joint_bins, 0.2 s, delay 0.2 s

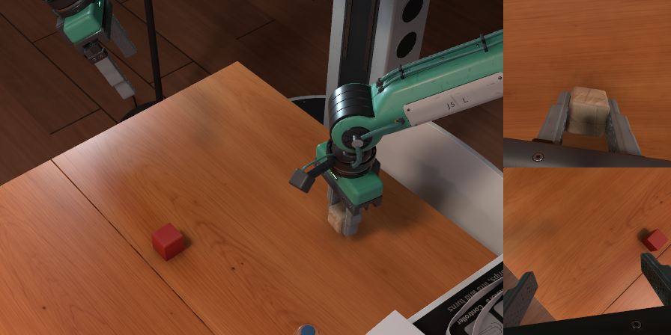R joints 80 5 -63 74 97 -99 102, 583 110 217, -29 35 -89, 56 82 14, 110. L joints -40 107 16 123 88 -62 29, 425 428 36, 0 0 -100, -23 -97 0, 35. Torso joints 526. Camera 1025 932 952, -44 -53 -72, -76 64 -1

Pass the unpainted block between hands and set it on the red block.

122 125 133 129 129 141 151 174 128 142 143 125 154 133 152 0 128
